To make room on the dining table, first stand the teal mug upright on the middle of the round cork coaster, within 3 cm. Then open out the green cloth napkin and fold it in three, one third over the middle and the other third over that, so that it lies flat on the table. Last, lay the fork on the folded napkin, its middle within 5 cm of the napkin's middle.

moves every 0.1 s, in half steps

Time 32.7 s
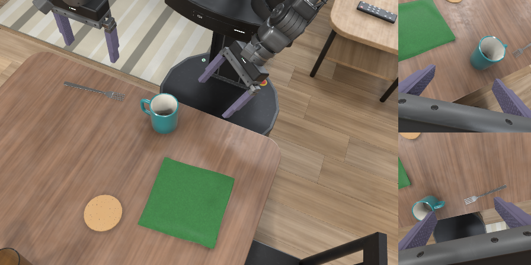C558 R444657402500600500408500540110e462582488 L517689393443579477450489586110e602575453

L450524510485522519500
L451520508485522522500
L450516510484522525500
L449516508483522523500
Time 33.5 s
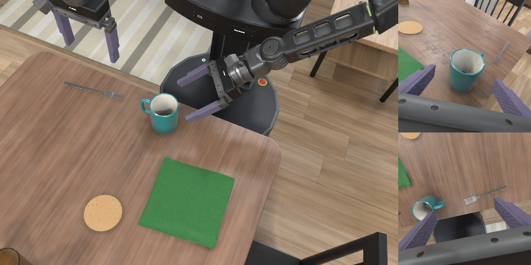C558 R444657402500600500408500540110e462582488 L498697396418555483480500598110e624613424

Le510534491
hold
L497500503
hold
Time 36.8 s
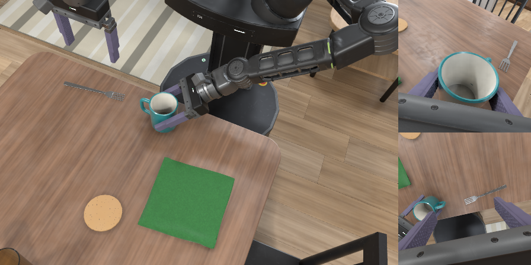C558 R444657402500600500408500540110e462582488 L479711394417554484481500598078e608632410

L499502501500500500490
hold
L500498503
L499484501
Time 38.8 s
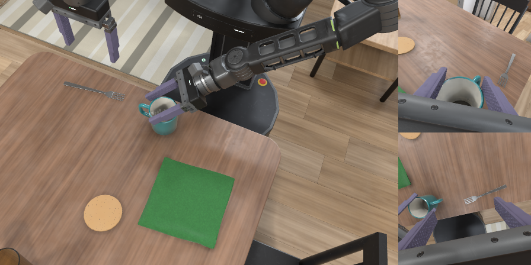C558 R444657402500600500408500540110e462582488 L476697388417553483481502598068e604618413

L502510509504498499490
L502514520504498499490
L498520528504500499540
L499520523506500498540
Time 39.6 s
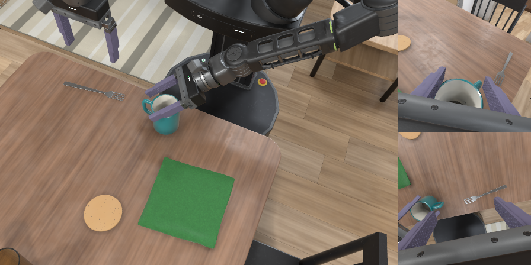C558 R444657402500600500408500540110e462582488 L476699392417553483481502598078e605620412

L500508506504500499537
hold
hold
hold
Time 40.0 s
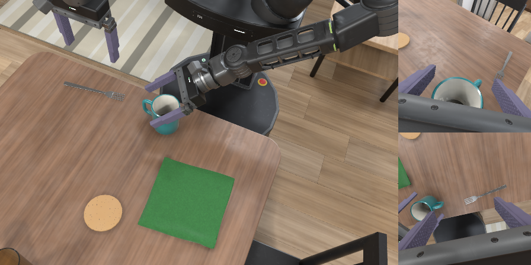C558 R444657402500600500408500540110e462582488 L476699392417554484481500598110e605620412

L500500503
hold
L500504503
L501516504e510530494
L507530505e516546491
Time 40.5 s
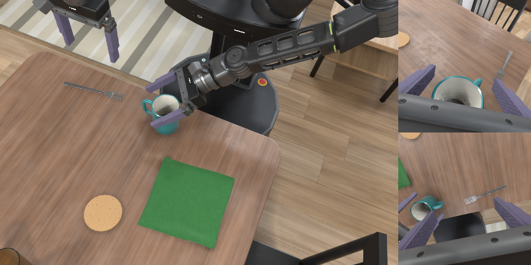C558 R444657402500600500408500540110e462582488 L477701393417554484481500598110e605622412

L510540505
L510544505
L510538505
L507528505
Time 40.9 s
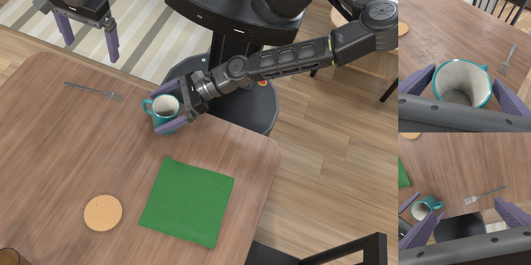C558 R444657402500600500408500540110e462582488 L479709393417554484481500598110e608631410

L502516506
hold
hold
L500500503500500500460
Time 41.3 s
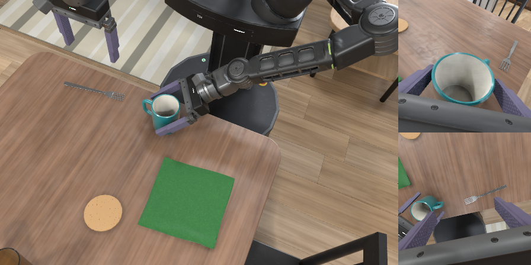C558 R444657402500600500408500540110e462582488 L479711393417554484481500598110e609633410

L500500503500500500460
L499500501500500500460
hold
L498502504500500500460
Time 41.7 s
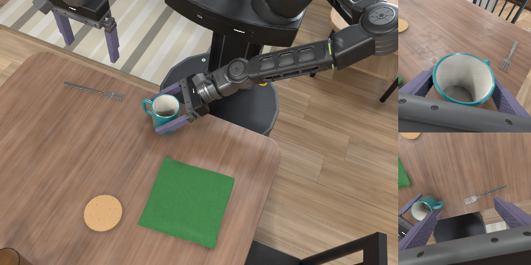C558 R444657402500600500408500540110e462582488 L479711393417554484481500598092e609633410

L498502504500500500460
L498502504500500500460
L498500504499500499460
L498500504499500499490
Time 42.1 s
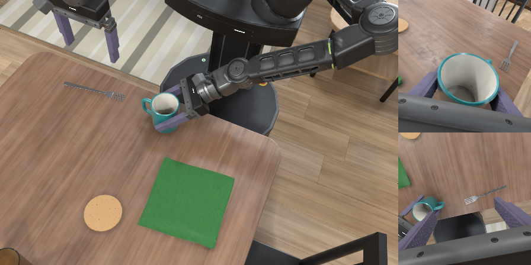C558 R444657402500600500408500540110e462582488 L479711393417554484481500598079e609632410

L498500504500500500490
L500498503500500500490
L499484501
L497466500
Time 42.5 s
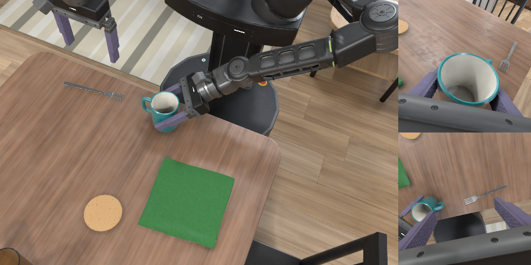C558 R444657402500600500408500540110e462582488 L479710393417554484481500598079e608631410

L493454493
L490450485
L490460482
L490474485
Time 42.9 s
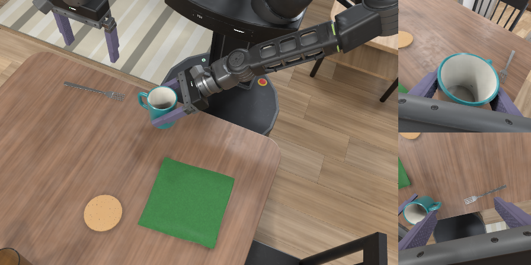C558 R444657402500600500408500540110e462582488 L478699389417554484481500598079e606620412

L493488493
L497496500
hold
hold
L489500478500492500500
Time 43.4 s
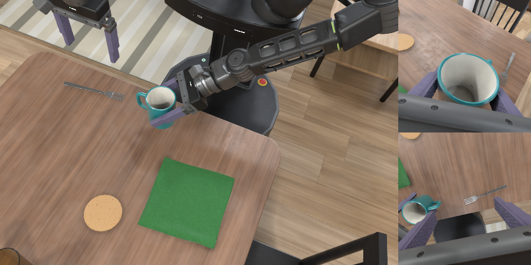C558 R444657402500600500408500540110e462582488 L477698389417554484481500598079e605618413

L476500452500484500500
L466502431500480500500
L460502418500476500500e450522483
L459502411500474500500e443524484
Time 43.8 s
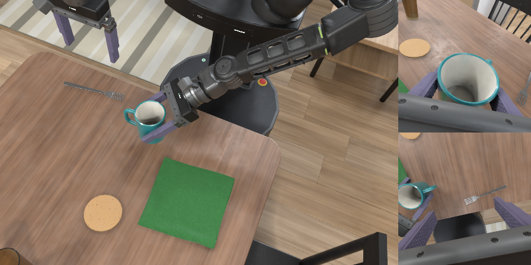C558 R444657402500600500408500540110e462582488 L470699373421554472467500594079e596620410

L459500411499474499500e436520488
L460500410499474499500e428516491
L460500410499472501500e424516495
L459500411499472501500e416520499
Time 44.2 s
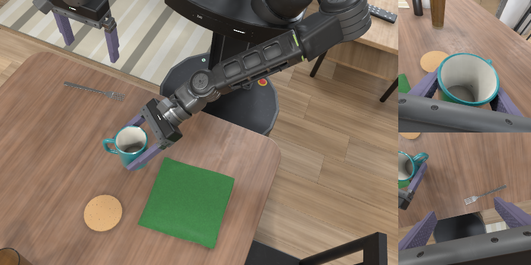C558 R444657402500600500408500540110e462582488 L461699353428554457449499586079e580622408

L460500410499474499500e409520506
L461502411499474499500
L464504417500472500500
L468506424500474500500e394542528
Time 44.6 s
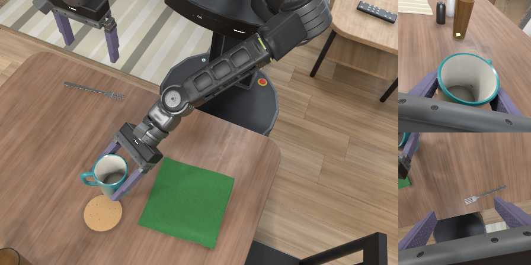C558 R444657402500600500408500540110e462582488 L452701332438555444432499574079e559626412

L467504433497478500500e412572525
L481520461497486500500e447584512
Re502516469 L498542491
L504540504
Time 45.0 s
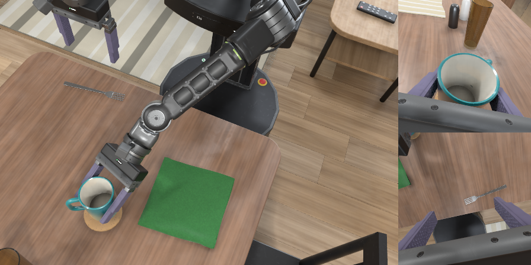C558 R444657402500600500408500540110e462582488 L446706321445555437425500566079e545637416

L506528510500500500528
L508520515
hold
hold
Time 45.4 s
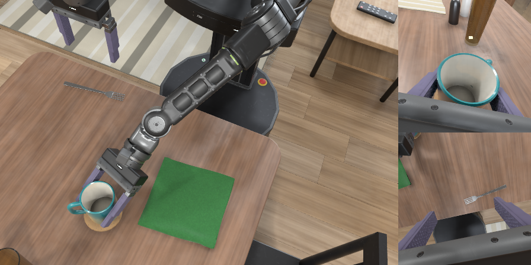C558 R444657402500600500408500540110e462582488 L446710320445555437425499566084e544641416

hold
hold
hold
hold
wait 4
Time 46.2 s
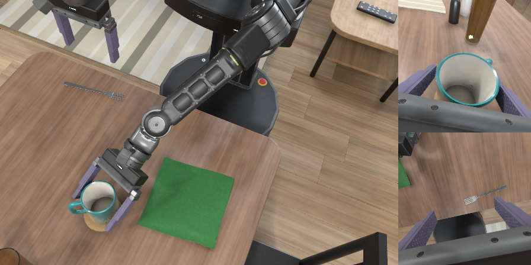C558 R444657402500600500408500540110e462582488 L446710320445555437425499566107e544641416

L508500515
L509500516
hold
hold
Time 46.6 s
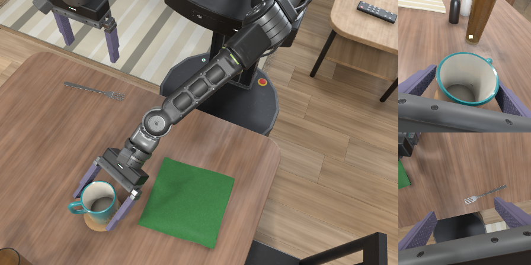C558 R444657402500600500408500540110e462582488 L447710321445555437425499566107e545640416

hold
R516512494496492498460 L518482527499498499500
R535524479492482497460 L533466540
R550530469488476495460 L545450551499500501500
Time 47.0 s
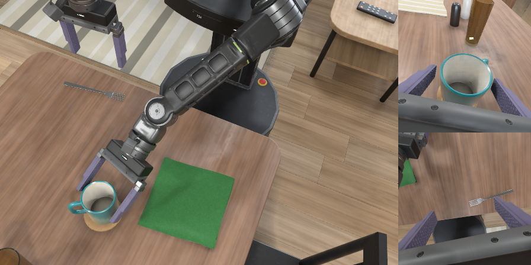C558 R449661398502600496405503531110e462582488 L450704325445554437425500566107e548632415

R557536462485472495500 L553446557500500500460e579436481
R563538460485470495460 L565458552502508493460e574438490
R563540460485470495460 L574478541505516488460
R563540460483470493460 L583498530508522482500
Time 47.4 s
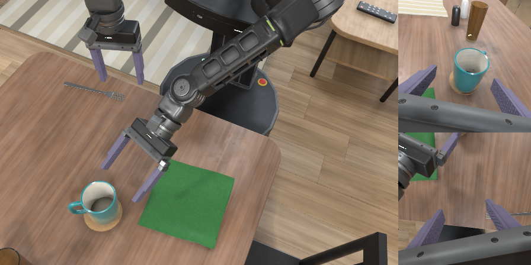C558 R464669388508599487401509508074e463583485 L465696334443558442430503572101e565615414

R562538461483470493460 L589514528508526479460
R553532469486474496460 L577510520505524482460
R544526474489478497460 L565504510504518486460
R540524475490480495500 L559498509502516487460
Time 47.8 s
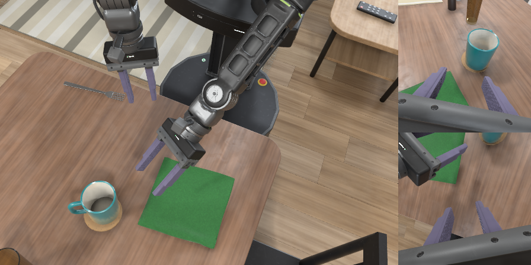C558 R475676380514597480401512487039e463586480 L481697336442567454444509582065e564600422

R547528472488478495500 L570506515504520483460
R559536464485472495500 L584508516507526481462
R565538461485470495500 L590510517507528478500
R565538461485470495500 L591510515507528478500
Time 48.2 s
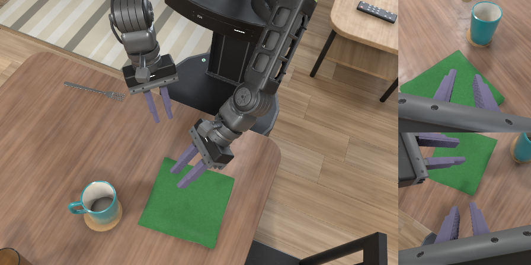C558 R487683373521594475406513468022e463591474 L497698339444576466460512591033e563594427

R564538464483470493500 L590508517507526478500
R563538463483470493500 L591508515507526478500
R563536463485470495500 L591508515507528478500
R565536461485468495500 L593508514507530478500
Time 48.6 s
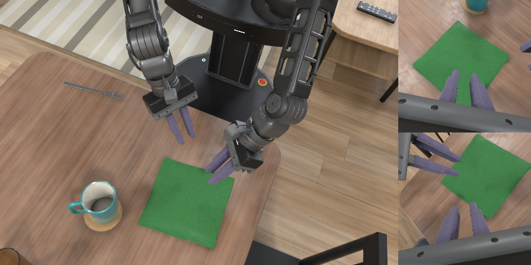C558 R504692362533590471419511443022e463600465 L519699342453587483484511598022e567593427

R566538463483468493500 L591506515505528479500
R564538464483470493500 L591506515505528479500
R563536465485470495500 L593506514507528478500e505536469
R564536467485470495500 L593506514507528478500e502538469
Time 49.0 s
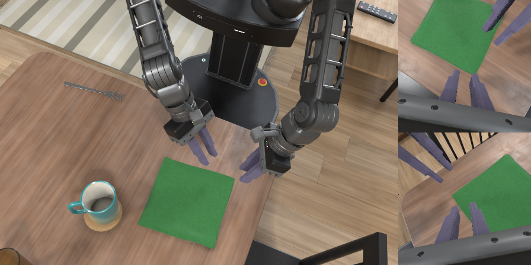C558 R518700353544585471436507424022e466614456 L540701345466594496507507599022e571594425

R564536467483470493500 L588506515505528479500
R564536470483470493500 L586504515505526479500
R551542479488478495500 L569502511504520483500
R532550491492486497500 L549502510502514487500
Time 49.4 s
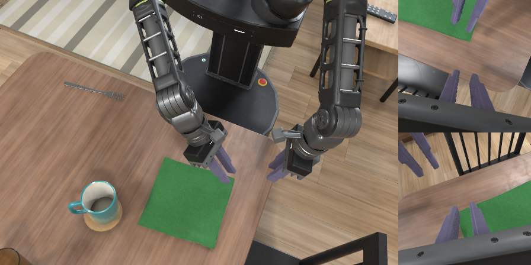C558 R531710345553580472452501412022e474630448 L558702346478597504525501597022e573595423

R513550499496492498500 L525502507502508493500
R504546507 L508500503
R501534510 L501500504
R499524511
